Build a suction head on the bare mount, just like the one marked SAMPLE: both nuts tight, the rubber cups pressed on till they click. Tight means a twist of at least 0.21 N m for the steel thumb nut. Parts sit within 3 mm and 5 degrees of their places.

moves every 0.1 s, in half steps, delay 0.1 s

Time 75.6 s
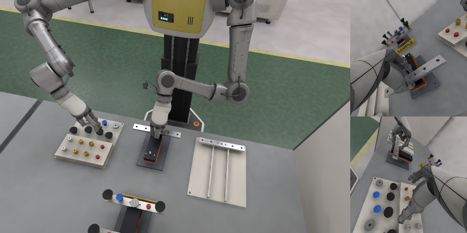C553 R417683378501600500583499445104t509490633i526612635m506613635r489543572e362611468 L491692374500600500517500599020t515469634i526433635m507432635r489454560e578668417

L501500504t499478493
Lt499478493
L500498502t499478493
Lt499478493
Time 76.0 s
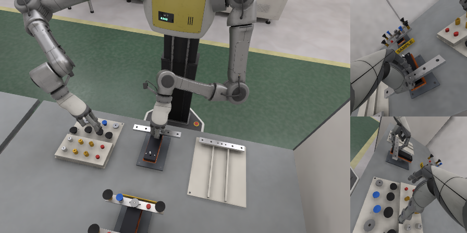C553 R417683378501600500583499445104t509490633i526612635m506613635r489543572e362611468 L491692375500600500517500599021t515469634i525432635m507432635r489454560e578668417

L500498500t499478493
L502500500t499478493
L504500501t499477492
L504500501t499478492
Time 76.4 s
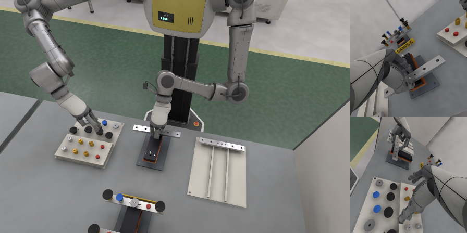C553 R417683378501600500583499445104t509490633i526612635m506613635r489543572e362611468 L491692374500600500517500599021t515469634i525432635m507432635r489454560e578668417

Lt499478493
Lt498478493
Lt498478493i499512496
L504502503t498478493
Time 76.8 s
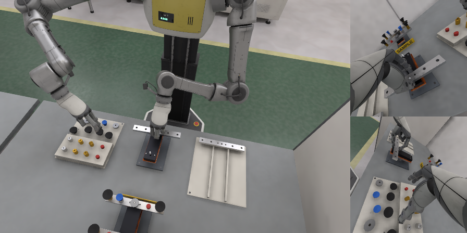C553 R417683378501600500583499445104t509490633i526612635m506613635r489543572e362611468 L491693374500600500517500599021t515469634i525432635m507432635r489454560e578668417

L504510503500502500500t498478493
L502510502t498478493e507496495
L502504502t498477493
Lt498477492
